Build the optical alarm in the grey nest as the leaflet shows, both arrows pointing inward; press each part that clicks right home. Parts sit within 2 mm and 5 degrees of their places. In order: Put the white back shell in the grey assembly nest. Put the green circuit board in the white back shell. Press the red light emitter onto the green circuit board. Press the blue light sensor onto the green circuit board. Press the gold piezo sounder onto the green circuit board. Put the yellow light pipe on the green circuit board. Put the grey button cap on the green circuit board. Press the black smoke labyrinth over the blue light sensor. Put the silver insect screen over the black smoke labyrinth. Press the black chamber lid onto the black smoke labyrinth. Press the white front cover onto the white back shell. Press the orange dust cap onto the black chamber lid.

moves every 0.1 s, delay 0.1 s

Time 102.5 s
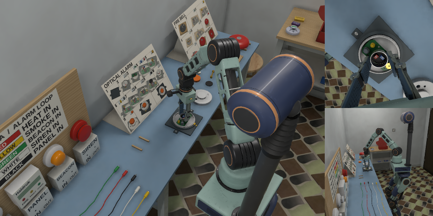C545 R533795530500600500453500588044e558659478

R500504500e499502502
R500504500e499503502
R500504500e499502502
Re499502501
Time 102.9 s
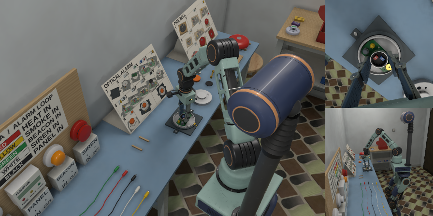C545 R533797530500600500453500588044e557660479

R500501500
hold
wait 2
R499500500500500500514
R499500500500500500508
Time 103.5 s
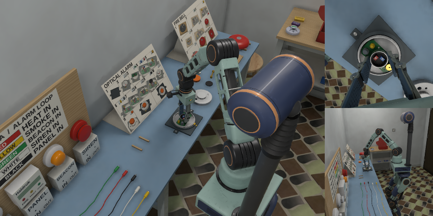C545 R533797530500600500453500588044e557660479

hold
hold
hold
hold
R501492501
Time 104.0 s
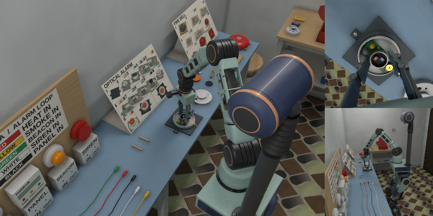C545 R532797530500600500453500588052e557660479

R501484501
R501475500
R501471500
R500474500
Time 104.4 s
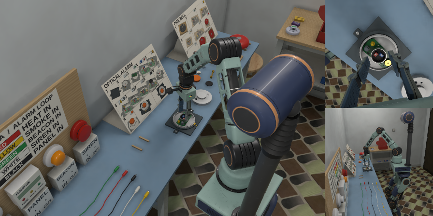C545 R533789531500600501453499588052e559657476

R499482500
R499491500
hold
hold
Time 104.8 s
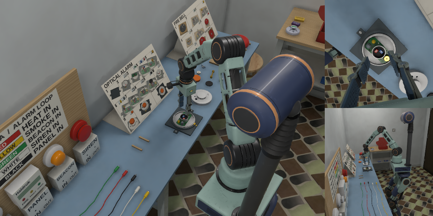C545 R533782531500600500453499588052e560653472

hold
B500499500
B501495500
B501489500
B502482500
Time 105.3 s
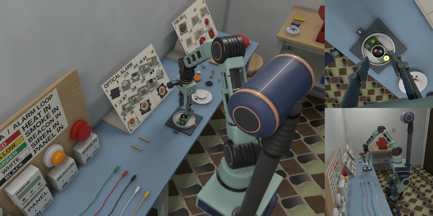C545 R533782532500600501453499588052e560653472

B502477500
B503473500
B503470500
B503467499
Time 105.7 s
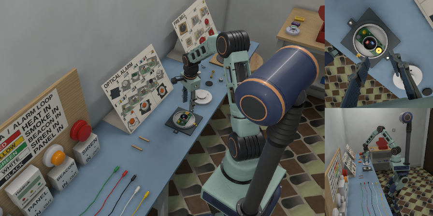C545 R539782541500600500453499588052e566653480

B503466499
B504465500
B504466500
B503466500
